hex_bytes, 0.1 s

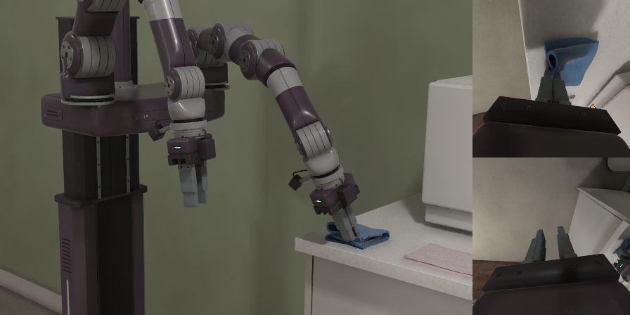R -75 389 1455, 10 99 -9, 46 3 88, 26. L 248 495 1585, 39 91 11, 68 -37 63, 6. Camera 1434, 0 21 98, 100 -1 0

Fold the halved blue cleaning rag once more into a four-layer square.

800800800800800800B837F28307C1800800800F05
